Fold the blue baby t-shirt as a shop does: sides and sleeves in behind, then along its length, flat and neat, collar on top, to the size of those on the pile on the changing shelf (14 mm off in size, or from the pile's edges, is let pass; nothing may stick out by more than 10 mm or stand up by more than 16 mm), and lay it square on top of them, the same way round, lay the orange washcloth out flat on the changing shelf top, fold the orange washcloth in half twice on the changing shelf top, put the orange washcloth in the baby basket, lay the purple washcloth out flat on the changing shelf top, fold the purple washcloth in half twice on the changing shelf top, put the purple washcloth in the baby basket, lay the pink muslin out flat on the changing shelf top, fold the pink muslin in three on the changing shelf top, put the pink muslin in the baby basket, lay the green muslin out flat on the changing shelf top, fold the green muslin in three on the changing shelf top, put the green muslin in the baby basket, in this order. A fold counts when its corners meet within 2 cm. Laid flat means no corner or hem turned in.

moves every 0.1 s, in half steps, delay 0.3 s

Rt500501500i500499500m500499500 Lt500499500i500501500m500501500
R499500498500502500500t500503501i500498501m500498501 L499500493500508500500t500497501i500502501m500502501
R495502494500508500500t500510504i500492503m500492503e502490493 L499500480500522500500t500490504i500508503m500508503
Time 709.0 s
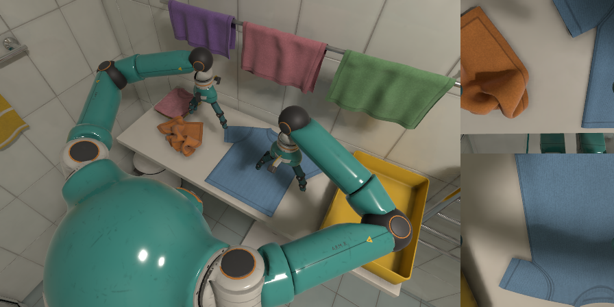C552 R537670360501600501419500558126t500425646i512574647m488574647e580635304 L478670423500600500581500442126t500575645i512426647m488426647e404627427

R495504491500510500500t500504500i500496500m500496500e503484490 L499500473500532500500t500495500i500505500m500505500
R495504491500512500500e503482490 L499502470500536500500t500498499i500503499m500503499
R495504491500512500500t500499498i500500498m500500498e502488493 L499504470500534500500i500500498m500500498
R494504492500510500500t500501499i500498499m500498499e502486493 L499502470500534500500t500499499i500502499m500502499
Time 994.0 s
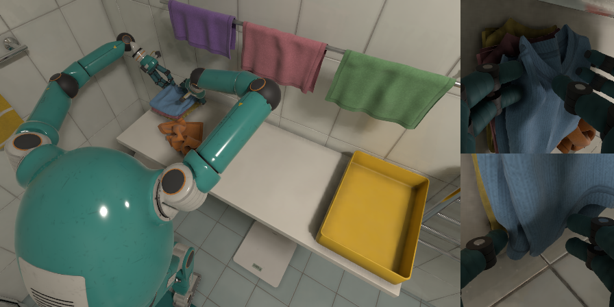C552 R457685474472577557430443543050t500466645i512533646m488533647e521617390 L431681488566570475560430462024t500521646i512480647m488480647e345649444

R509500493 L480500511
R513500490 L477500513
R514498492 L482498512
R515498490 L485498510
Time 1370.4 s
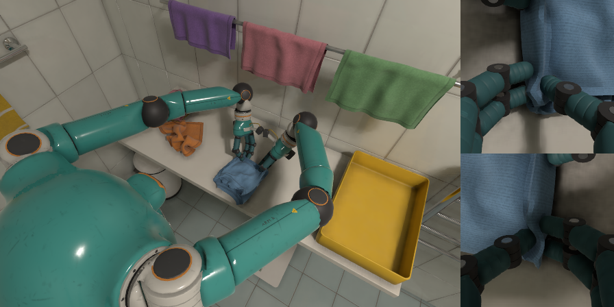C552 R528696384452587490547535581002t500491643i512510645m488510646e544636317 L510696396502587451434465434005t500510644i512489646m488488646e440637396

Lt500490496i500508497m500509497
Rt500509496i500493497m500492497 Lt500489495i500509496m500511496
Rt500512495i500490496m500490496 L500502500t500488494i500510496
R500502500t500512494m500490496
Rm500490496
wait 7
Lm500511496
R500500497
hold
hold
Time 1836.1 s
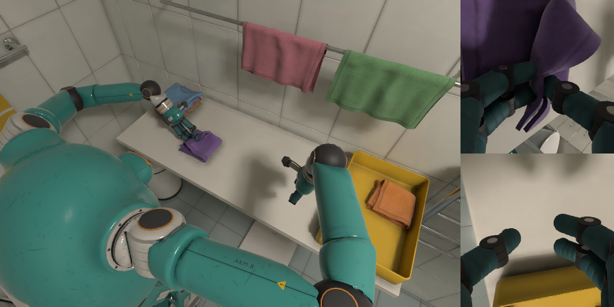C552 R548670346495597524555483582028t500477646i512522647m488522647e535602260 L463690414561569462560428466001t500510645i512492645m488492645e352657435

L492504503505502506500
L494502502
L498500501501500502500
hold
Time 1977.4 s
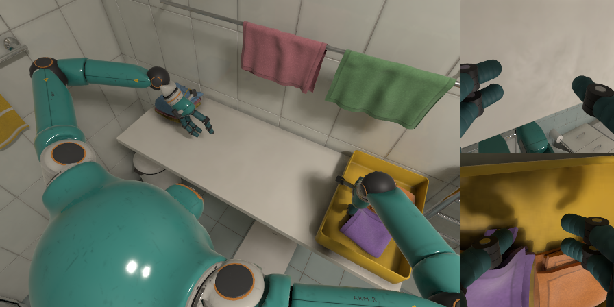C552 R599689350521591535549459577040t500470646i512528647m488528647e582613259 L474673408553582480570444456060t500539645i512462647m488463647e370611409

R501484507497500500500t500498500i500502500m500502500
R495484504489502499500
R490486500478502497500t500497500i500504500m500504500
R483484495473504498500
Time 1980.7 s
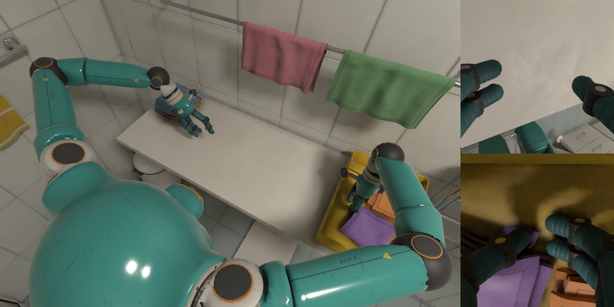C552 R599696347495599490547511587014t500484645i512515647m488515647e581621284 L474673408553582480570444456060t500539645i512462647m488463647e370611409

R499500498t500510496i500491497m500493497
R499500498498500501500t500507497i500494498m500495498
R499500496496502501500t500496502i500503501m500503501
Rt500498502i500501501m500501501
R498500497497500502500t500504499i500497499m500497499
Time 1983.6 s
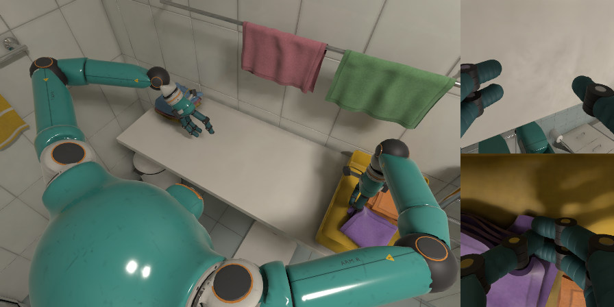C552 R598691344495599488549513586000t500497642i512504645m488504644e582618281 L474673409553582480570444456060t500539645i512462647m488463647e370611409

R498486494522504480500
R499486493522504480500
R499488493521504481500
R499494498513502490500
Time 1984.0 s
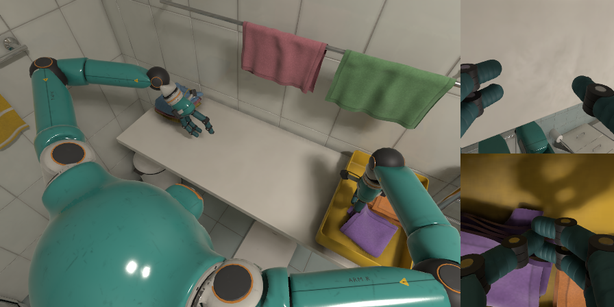C552 R598688344512599506551488585000t500497642i512503645m488504644e582613267 L474673408553582480570444456060t500539645i512462647m488463647e370611409

R500498500
R500500500500500500500
R500500500
hold
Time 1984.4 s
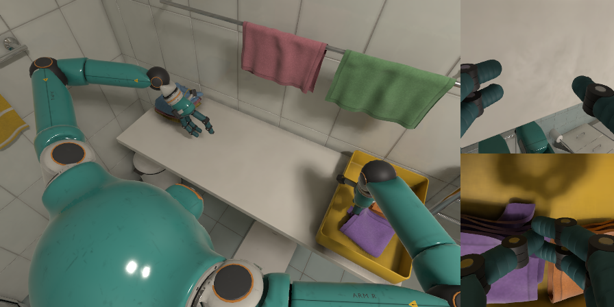C552 R598686343523596518551473581000t500497642i512503645m488504644e581612261 L474673408553582480570444456060t500539645i512462647m488463647e370611409

R498500501
R490494503496500501500t500502499i500498498m500499499
R484488505490500500500t500495502i500504501m500504502
R479484506487500500500t500484503i500515502m500514502
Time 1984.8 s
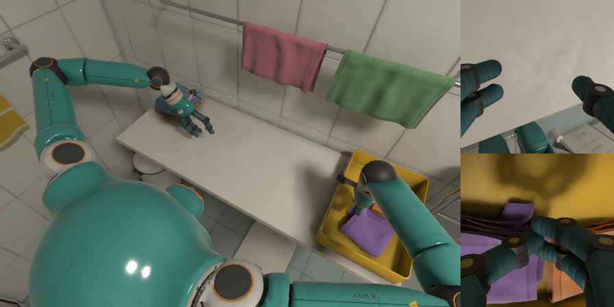C552 R598686343523596518551473581000t500497642i512503645m488504644e581612261 L474673408553582480570444456060t500539645i512462647m488463647e370611409

R479484506487502500500t500490503i500508502m500508502
R478484507488502502500t500486502i500513501m500513501
R478484507487502503500t500496500i500504500m500504500
R478484507487500503500t500489500i500511500m500511500e498488532
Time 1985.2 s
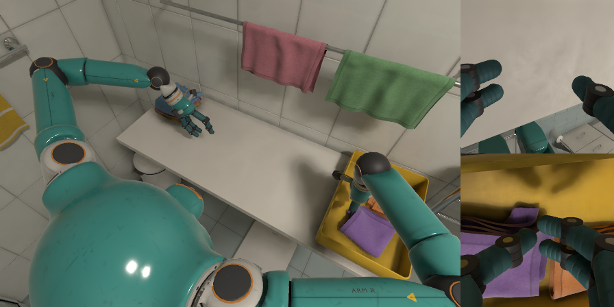C552 R594683344523597510552479583010t500486645i512513646m488513646e582611266 L474673408553582480570444456060t500539645i512462647m488463647e370611409

R479484506487500500500t500497500i500503500m500503500
R479484506487502500500t500490500i500510500m500510500
R478486505488502502500t500487500i500514500m500514500
R487492503493500501500t500488500
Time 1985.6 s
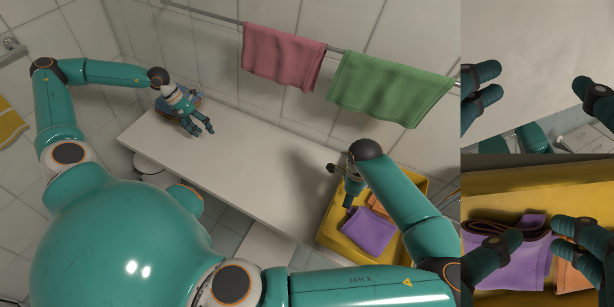C552 R590679345522598501552488584028t500476646i512522647m488522647e581609272 L474673408553582480570444456060t500539645i512462647m488463647e370611409

hold
hold
hold
R501502489500492510500t500501500i500499500m500499500
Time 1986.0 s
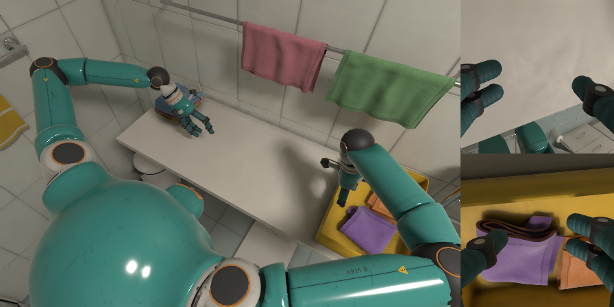C552 R586677346521598495553493585052t500465646i512534647m488534647e581609276 L474673408553582480570444456060t500539645i512462647m488463647e370611409

R500506477501484517500i500499500m500499500
R502508473502480519500t500505499i500497499m500497499
R500512477502478519500t500502500i500498500m500498500
R502514483501478520500t500504500i500497500m500497500
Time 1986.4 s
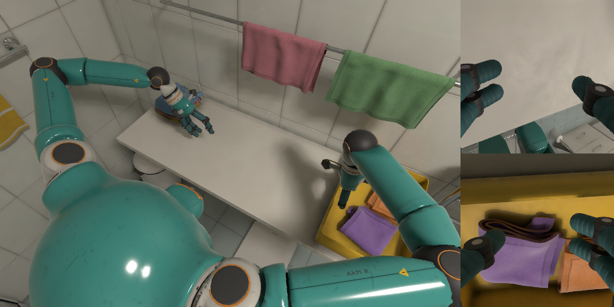C552 R587678344517598496550495586054t500464646i512535647m488535647e581609275 L474673409553582480570444456060t500539645i512462647m488463647e370611409

R501518489501482520500t500499500i500499500m500499500
R503522495500490513500t500499500
R503530498
R502538499
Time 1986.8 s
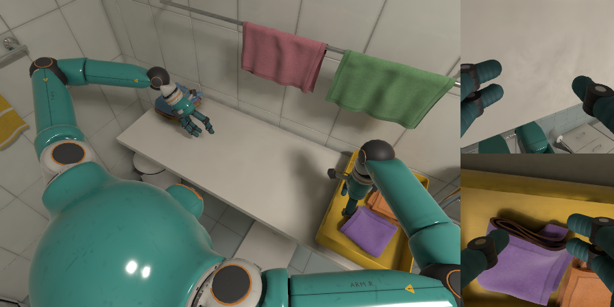C552 R586680340503600498536500593048t500468645i512532646m488532646e582610268 L474673408553582480570444456060t500539645i512462647m488463647e370611409

R502544499
R500544500
R500542500
R502532499
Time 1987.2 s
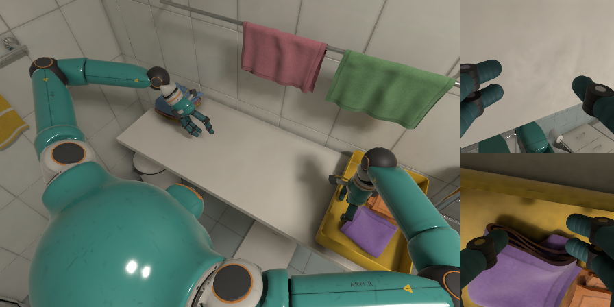C552 R586687339499600498533502594049t500466645i512532646m488532646e582613268 L474673408553582480570444456060t500539645i512462647m488463647e370611409

R503522498
R503510498
R503504498500498500500
R506500495
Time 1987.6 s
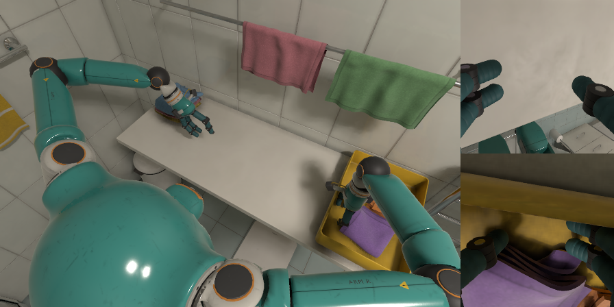C552 R587695339499600498533502594049t500466645i512532646m488532646e582617269 L474673408553582480570444456060t500539645i512462647m488463647e370611409

R509500493
R511500491502498499500
R513500490i500501500
R514500489
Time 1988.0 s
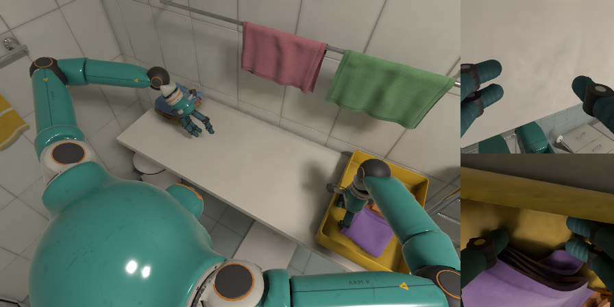C552 R588696338499600498532502595049t500466645i512532646m488532646e582617268 L474673408553582480570444456060t500539645i512462647m488463647e370611409

R514500489
R514500489500498500500
R514500489
R515500490500498500500
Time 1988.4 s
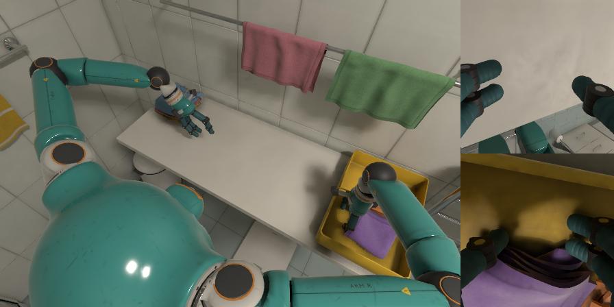C552 R591696336500600499532501595049t500466645i512533646m488532646e582617266 L474673408553582480570444456060t500539645i512462647m488463647e370611409

R515500490
R514500489
R514500489500498500500
R513500490
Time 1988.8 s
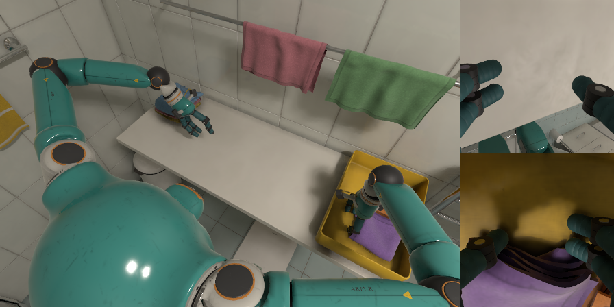C552 R594696334500600499530501595049t500466645i512533646m488532646e582617265 L474673408553582480570444456060t500539645i512462647m488463647e370611409

R509500493t500499500m500501500
R508500494500504500500
R509500495500506500500
R509500495500508500500
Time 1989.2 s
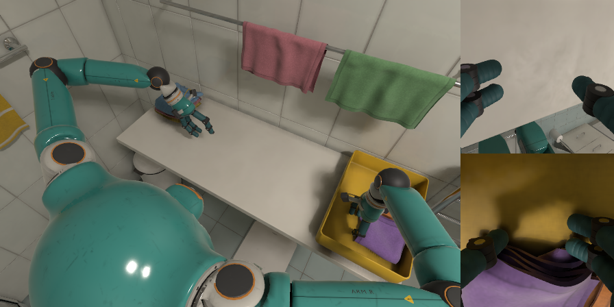C552 R597696331499600499529501596049t500466645i512533646m488533646e582616263 L474673408553582480570444456060t500539645i512462647m488463647e370611409

R506500495500510500500
R506500495500510500500
R508500497500508500500
R506500498500508500500e500494503
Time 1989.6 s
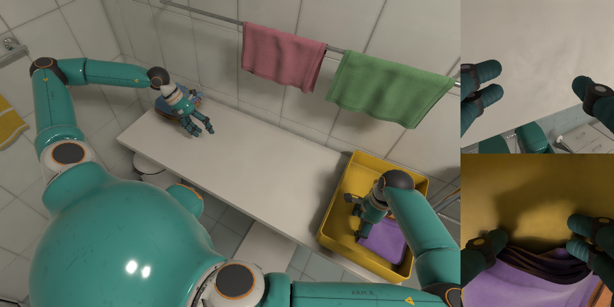C552 R598696330499600499535501594050t500466645i512533646m488533646e582616262 L474673408553582480570444456060t500539645i512462647m488463647e370611409

R506500498500508500500
R504500499500506500500
hold
hold
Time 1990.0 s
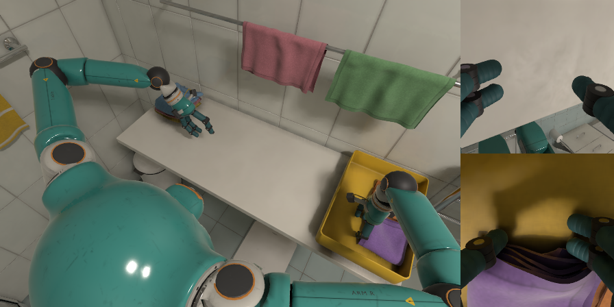C552 R600696330499600499541501591050t500466645i512533646m488533646e582615262 L474673408553582480570444456060t500539645i512462647m488463647e370611409

hold
R494498502
R489498506
R488496507
R489492509t500498500i500502500m500502500
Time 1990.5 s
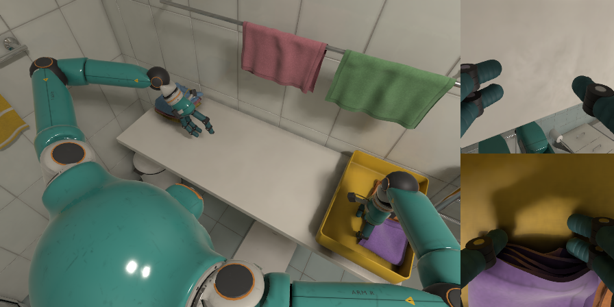C552 R600696329499600499542501591050t500466645i512533646m488533646e582615262 L474673408553582480570444456060t500539645i512462647m488463647e370611409

R488484514501504494500
R489476522501508492500t500497500i500503500m500503500
R494466531501508489500
R499458537501508489500t500497500i500503500m500503500
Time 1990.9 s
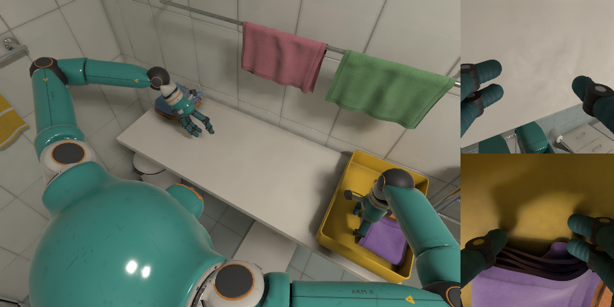C552 R597695331500600499542501591052t500465645i512534646m488534646e582615262 L474673408553582480570444456060t500539645i512462647m488463647e370611409

R500456538501508489500
R500458538501508489500t500497500i500503500m500503500
R502466534500508490500
R502472532498506491500t500497500i500504500m500503500
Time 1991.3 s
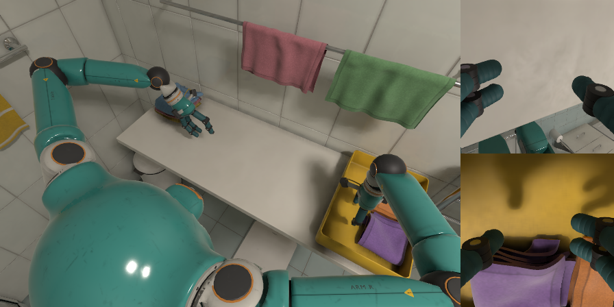C552 R596686339509600500548496588058t500462645i512537646m488537646e582613267 L474673408553582480570444456060t500539645i512462647m488463647e370611409

R502478529497506492500
R502482524497504492500i500502500
R501488514498502494500
R501496504
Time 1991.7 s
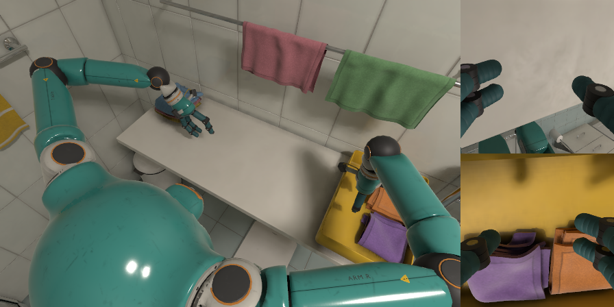C552 R597679346516599498552493585064t500459645i512540646m488540646e582611274 L474673408553582480570444456060t500539645i512462647m488463647e370611409

hold
hold
R508500501501514502500t500503500i500498500m500498500
R517500502504530505500t500506500i500495500m500495500
R521500501507536505500t500502500i500498500m500498500
